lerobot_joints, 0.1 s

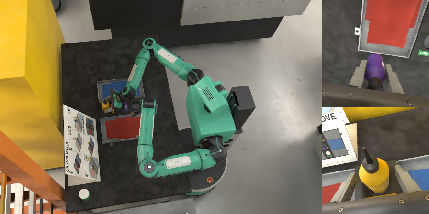R joints 83 55 -91 119 -145 69 -104, 657 -242 75, 76 0 -65, -1 -100 0, 76. L joints 102 10 -86 112 -77 91 -78, 403 -66 152, 0 0 -100, -1 -100 0, 35. Torso joints 559. Base. Camera 543 700 1842, -12 -44 -89, -99 16 6
{"right_j1.pos": 82.8, "right_j2.pos": 54.5, "right_j3.pos": -90.6, "right_j4.pos": 118.7, "right_j5.pos": -144.9, "right_j6.pos": 68.5, "right_j7.pos": -104.0, "right_grip.pos": 70, "left_j1.pos": 101.9, "left_j2.pos": 10.0, "left_j3.pos": -86.5, "left_j4.pos": 111.9, "left_j5.pos": -77.0, "left_j6.pos": 90.9, "left_j7.pos": -78.1, "left_grip.pos": 32, "t1.pos": 559.4, "forward.pos": 0.0, "left.pos": 0.0, "turn_left.pos": 0.0}

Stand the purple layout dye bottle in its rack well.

{"right_j1.pos": 84.2, "right_j2.pos": 56.6, "right_j3.pos": -89.6, "right_j4.pos": 123.1, "right_j5.pos": -143.0, "right_j6.pos": 71.4, "right_j7.pos": -103.9, "right_grip.pos": 70, "left_j1.pos": 101.9, "left_j2.pos": 10.0, "left_j3.pos": -86.5, "left_j4.pos": 111.9, "left_j5.pos": -77.0, "left_j6.pos": 90.9, "left_j7.pos": -78.1, "left_grip.pos": 27, "t1.pos": 559.2, "forward.pos": -0.1, "left.pos": -0.1, "turn_left.pos": 0.0}
